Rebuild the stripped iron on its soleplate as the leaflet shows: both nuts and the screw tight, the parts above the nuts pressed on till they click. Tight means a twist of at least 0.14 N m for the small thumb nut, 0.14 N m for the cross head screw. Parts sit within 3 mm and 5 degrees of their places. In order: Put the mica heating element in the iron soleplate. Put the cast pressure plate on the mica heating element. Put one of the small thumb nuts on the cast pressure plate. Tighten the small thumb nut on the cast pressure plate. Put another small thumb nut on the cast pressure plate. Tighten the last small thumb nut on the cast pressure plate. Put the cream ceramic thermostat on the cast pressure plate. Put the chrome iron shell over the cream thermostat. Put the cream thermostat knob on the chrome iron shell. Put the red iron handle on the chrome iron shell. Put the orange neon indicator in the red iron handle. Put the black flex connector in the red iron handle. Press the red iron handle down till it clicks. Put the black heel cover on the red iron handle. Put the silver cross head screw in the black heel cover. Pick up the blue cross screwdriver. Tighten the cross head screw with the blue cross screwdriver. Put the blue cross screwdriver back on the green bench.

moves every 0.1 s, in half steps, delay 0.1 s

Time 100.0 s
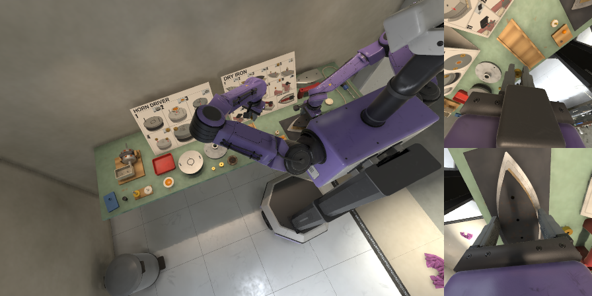C565 R590768414501600500465501594080e656667440 L514727395501600500583499444016e473636331

hold
R502496500
hold
hold
R500506500e504512499
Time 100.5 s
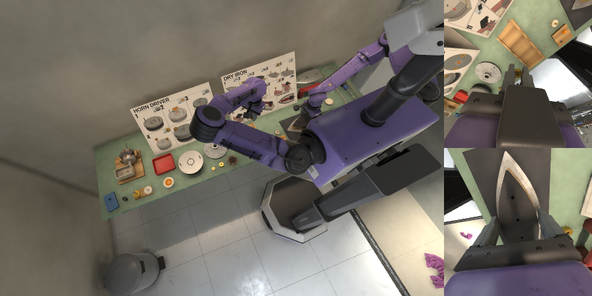C565 R590768414501600500465501594080e656668440 L514727395501600500583499444016e473636331

R500514500e498520498
R500514500e498518498
R500506498e500506500
Re498500500
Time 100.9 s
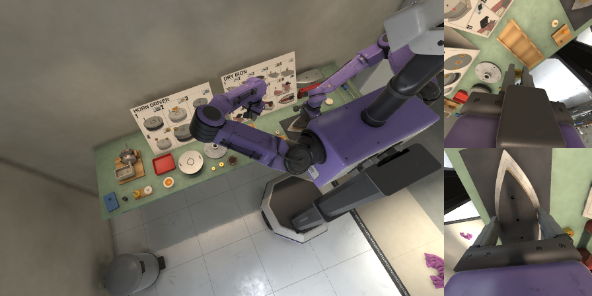C565 R590770414501600500465501594080e657670439 L514727395501600500583499444016e473635331

hold
hold
hold
R500504500
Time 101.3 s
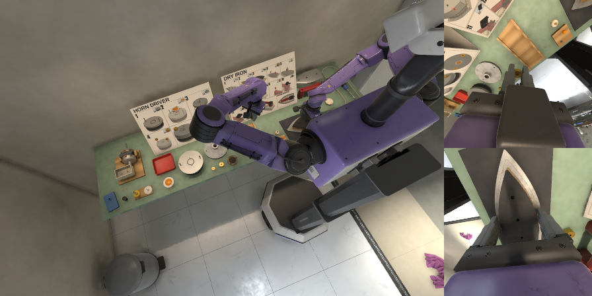C565 R590771414501600500465501594080e657670439 L514727395501600500583499444016e473635331

R500512500
R500518500
R500518500
hold
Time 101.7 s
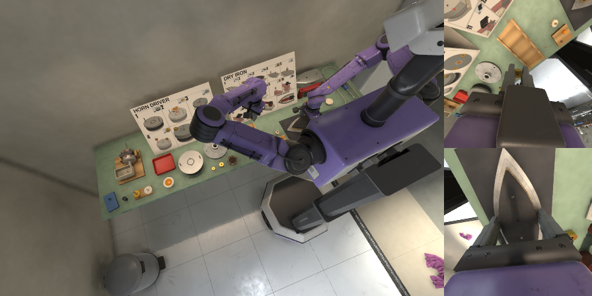C565 R590773414501600500465501594080e656672439 L514727395501600500583499444016e473635331

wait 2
R500496498
hold
R500500498500500500514
hold
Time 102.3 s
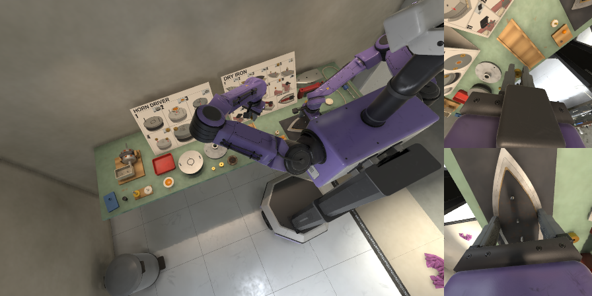C565 R590775414501600500465501594080e655673439 L514727395501600500583499444016e473635331

hold
R502500500
hold
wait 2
R500470500 L523508506500490500500
